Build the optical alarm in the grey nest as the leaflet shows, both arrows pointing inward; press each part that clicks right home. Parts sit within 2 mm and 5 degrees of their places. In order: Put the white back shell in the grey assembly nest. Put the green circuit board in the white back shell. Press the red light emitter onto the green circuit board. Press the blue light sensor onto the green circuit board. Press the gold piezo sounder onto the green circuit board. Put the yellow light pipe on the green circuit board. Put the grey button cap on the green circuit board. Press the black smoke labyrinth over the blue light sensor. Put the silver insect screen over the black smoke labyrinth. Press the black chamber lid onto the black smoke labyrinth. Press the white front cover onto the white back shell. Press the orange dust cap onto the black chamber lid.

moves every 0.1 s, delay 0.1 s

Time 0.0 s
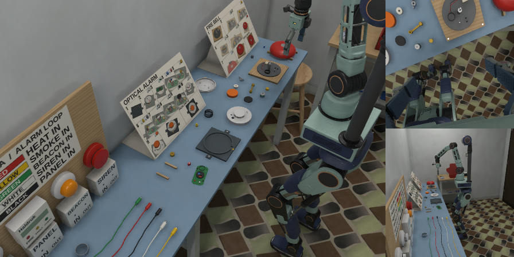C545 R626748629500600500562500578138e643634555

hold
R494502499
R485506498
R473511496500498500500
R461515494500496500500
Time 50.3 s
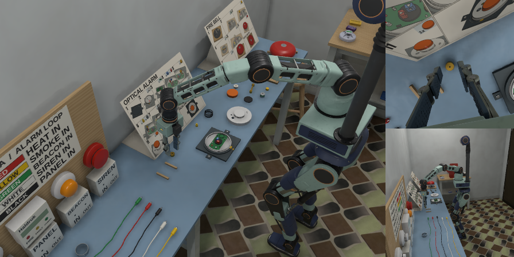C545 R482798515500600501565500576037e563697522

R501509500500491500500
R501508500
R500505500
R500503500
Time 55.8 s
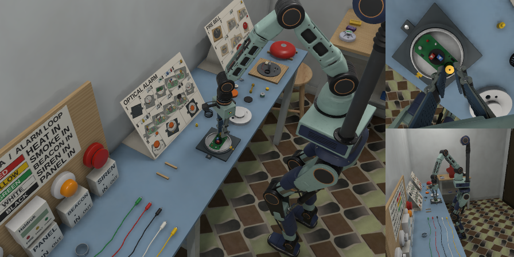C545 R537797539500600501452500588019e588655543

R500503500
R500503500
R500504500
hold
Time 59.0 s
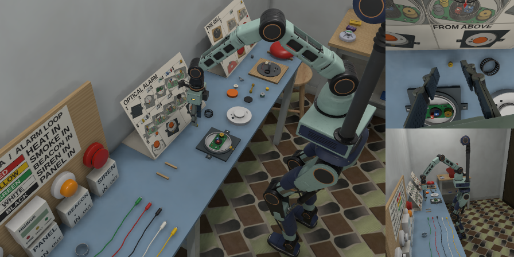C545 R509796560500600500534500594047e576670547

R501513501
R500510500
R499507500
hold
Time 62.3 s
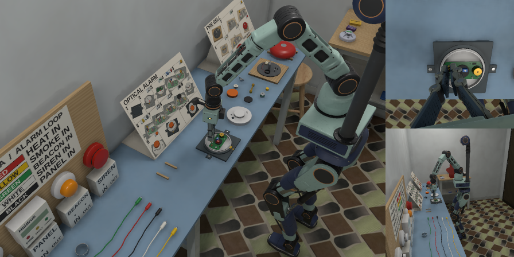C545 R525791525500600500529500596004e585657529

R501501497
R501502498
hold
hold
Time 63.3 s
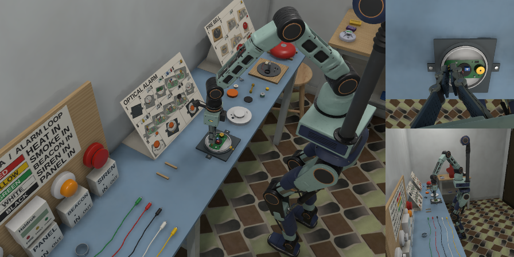C545 R526793524500600500529500596004e584658528

R500505500
R500504500
R500502500
R500502500
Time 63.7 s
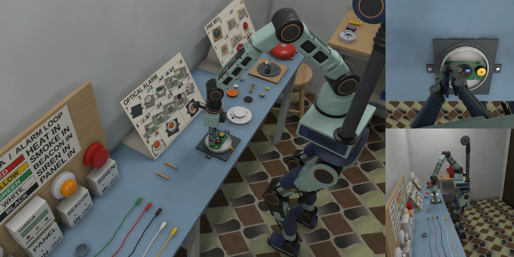C545 R526795524500600500529500596004e584659528

R500503500
R500504500
R500504500
R500503500
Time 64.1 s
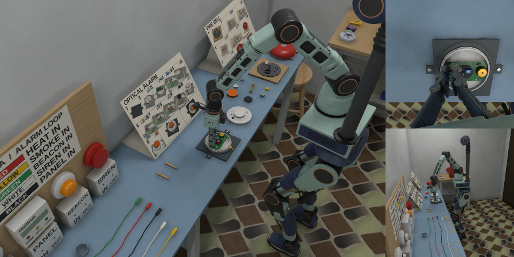C545 R526796524500600500529500596004e583660528

hold
hold
hold
R500500500
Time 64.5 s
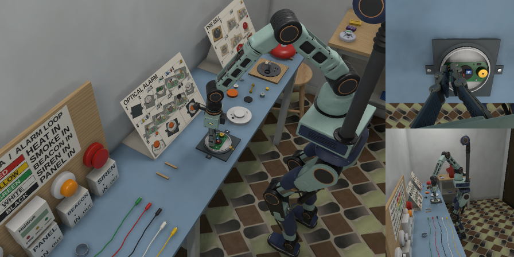C545 R526797524500600500529500596004e583660528

R500500500500500500514
R500500500500500500507
hold
hold
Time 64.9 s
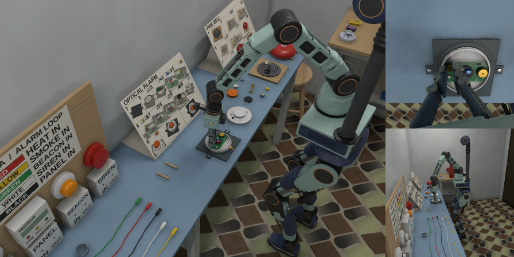C545 R526797524500600500529500596013e583660528

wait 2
R500489500
R501479503500500500540
R508474517501500500540
R516475533500500499540
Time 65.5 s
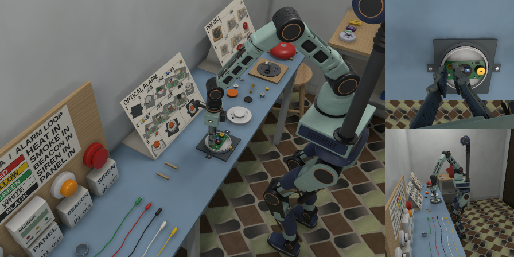C545 R526791526500600500529500596019e587655530

R522479546500501499538
R525485553
R526493555500502500500
R526499556500503500500
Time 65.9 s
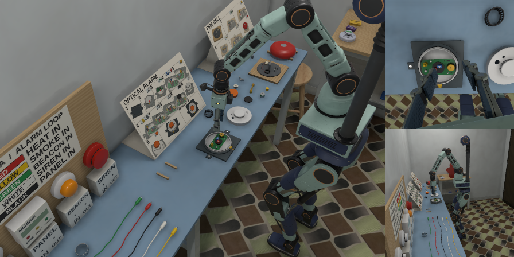C545 R535783543500600501529500596062e594649538

R527501557
R526500555500502499500
R526499554500503499500
R527499555501503499500
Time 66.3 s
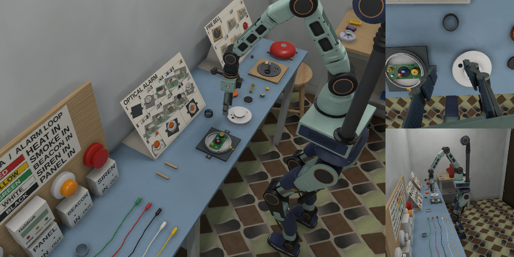C545 R546783568500600500533500595062e600646549

R527499555501503500500
R527500557501503500500
R527500558500503500500
R526499556500503500500
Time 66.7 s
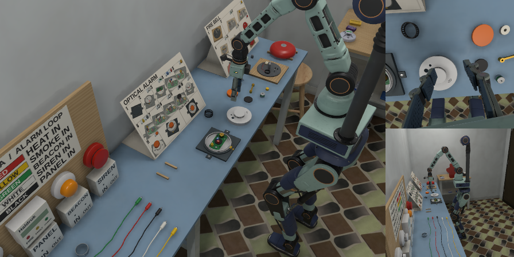C545 R558783592500600500537500593062e605646560

R527499556501503500500
R528499557501503499500
R527499557500503499500
R527499557500503500500
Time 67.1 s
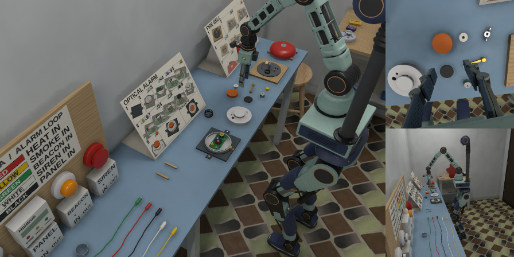C545 R570782617500600500541500591062e610648572

R526499557501503500500e506512525
R524500556501502500500e504515525
R524501556501502500500
R526502556501503500500
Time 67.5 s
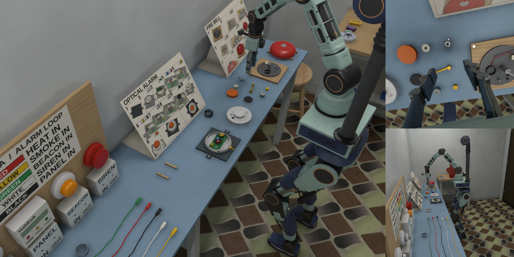C545 R581782642500600500545500590062e613654584

R523501557501503500500
R518501557501503500500
R513502559501503500500
R509503560
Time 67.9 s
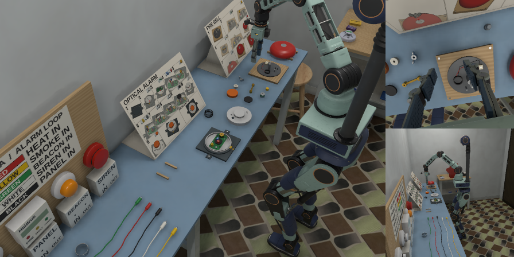C545 R591782667500600500548500588062e616665598

R502510553501501500500
R496517543
R493522532
R494522521
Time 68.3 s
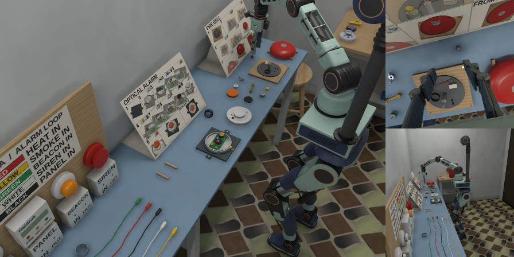C545 R593786690501600499550501587062e617686612

R496517513
R497512509
hold
hold
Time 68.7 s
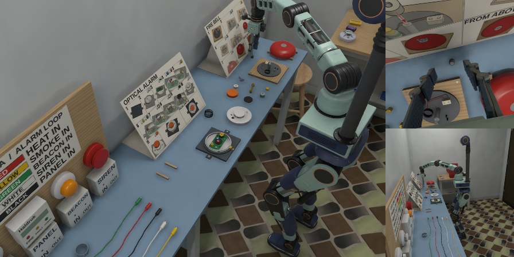C545 R591794697501600500550500587062e617699617

R500500500
hold
hold
hold
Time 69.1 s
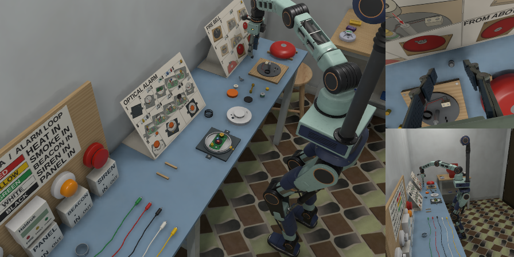C545 R591795697500600500550500587062e617699617

R500505502500501500471
R501512503
R502516502
R501513501
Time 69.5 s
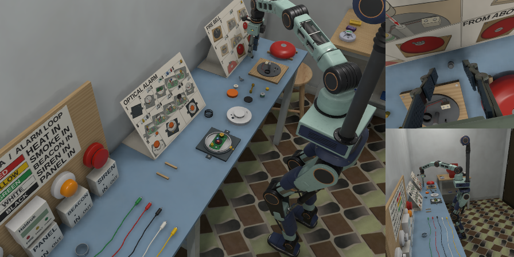C545 R591797698500600500551500586054e617702618

R501511501
R500507501
R500503501
R500501500
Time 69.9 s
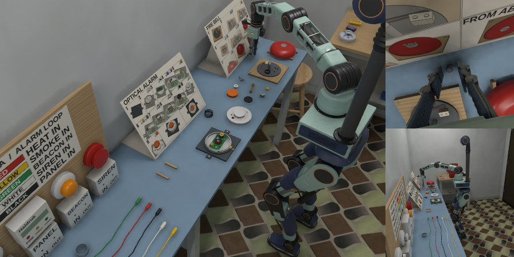C545 R592802698500600500551500586033e617705619

hold
hold
R500500500500500500475
hold
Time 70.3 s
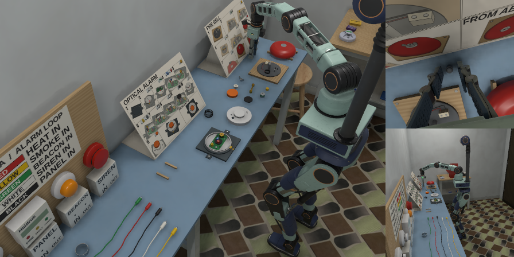C545 R592802698500600500551500586033e617705619

hold
hold
hold
hold
